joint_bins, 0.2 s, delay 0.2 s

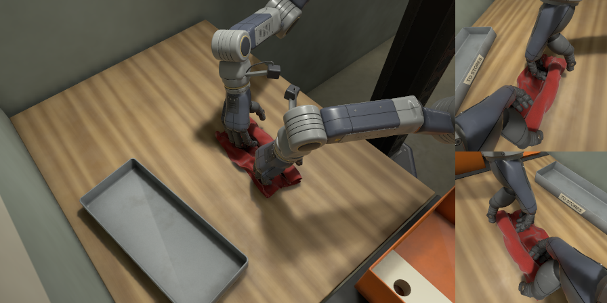R joints 4 51 -30 61 39 -93 7, 544 -40 851, -48 7 -87, 81 42 -41, 55, tips 15 12 125, 21 82 126, 4 82 125, -12 81 120, -28 83 109. L joints 15 67 -63 49 71 -84 -8, 561 82 849, -49 7 -87, -66 62 42, 55, tips 15 -12 124, 21 -82 126, 4 -82 124, -12 -80 120, -28 -84 110. Torso joints 554. Base. Camera 928 405 1574, -32 -49 -81, -80 60 -5

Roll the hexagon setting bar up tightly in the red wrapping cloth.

129 125 127 135 124 131 129 154 128 128 128 128 128 128 127 128 128 127 128 128 128 128 128 134 124 127 140 123 135 131 155 128 128 128 128 128 128 128 128 128 128 128 129 128 128 128 128 128 128 128
